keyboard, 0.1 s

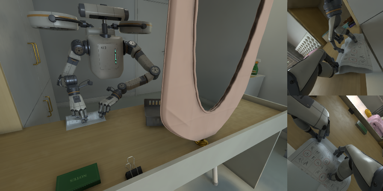R -357 415 706, -12 98 16, 60 20 -78, 64, tips 15 7 124, 24 86 125, 6 87 125, -10 41 66, -21 39 60. L -246 421 725, -23 91 -34, 50 41 76, 0, tips 15 -42 124, 24 -48 125, 6 -48 125, -10 -43 56, -22 -42 51. Camera 438, 1 36 93, 100 -2 0

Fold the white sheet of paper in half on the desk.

R> d1 r2 s1 L> r2 s1
